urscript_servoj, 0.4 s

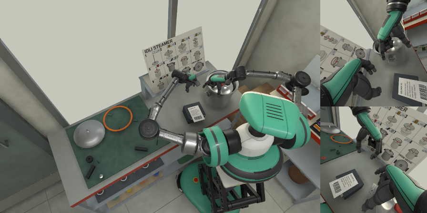R joints 106 39 -84 117 84 -61 50, 431 44 221, -16 20 -97, 80 60 0, 67, tips 15 -9 124, 15 102 125, 6 43 74, -10 40 66, -22 39 60. L joints 114 69 -90 114 107 -63 1, 470 170 241, -6 -8 -99, -69 72 -1, 46, tips 15 -16 124, 24 -77 125, 6 -77 125, -10 -41 66, -21 -39 59. Torso joints 229. Base. Camera -258 520 1252, 53 -11 -84, -21 -98 0
servoj([1.8424, 0.6830, -1.4653, 2.0353, 1.4645, -1.0638, 0.8657]) # right
rq_move(78) # right
set_thumb([0.015, -0.009, 0.124]) # right
set_index([0.015, 0.102, 0.125]) # right
set_middle([0.006, 0.043, 0.074]) # right
set_ring([-0.010, 0.040, 0.066]) # right
set_little([-0.022, 0.039, 0.060]) # right
servoj([1.9950, 1.2008, -1.5755, 1.9886, 1.8610, -1.1051, 0.0202]) # left
rq_move(132) # left
set_thumb([0.015, -0.016, 0.124]) # left
set_index([0.024, -0.077, 0.125]) # left
set_middle([0.006, -0.077, 0.125]) # left
set_ring([-0.010, -0.041, 0.066]) # left
set_little([-0.021, -0.039, 0.059]) # left
set_torso([0.229])
set_base([0.000, 0.000, 0.0000])

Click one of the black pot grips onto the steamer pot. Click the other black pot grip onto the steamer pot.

servoj([1.7561, 0.3934, -1.5592, 1.9032, 1.3191, -0.9557, 0.8972]) # right
rq_move(79) # right
set_thumb([0.015, -0.008, 0.124]) # right
set_little([-0.021, 0.039, 0.060]) # right
servoj([1.9650, 1.4202, -1.5461, 1.8694, 2.0482, -1.2589, -0.3334]) # left
set_torso([0.230])
set_base([0.000, 0.000, 0.0001])
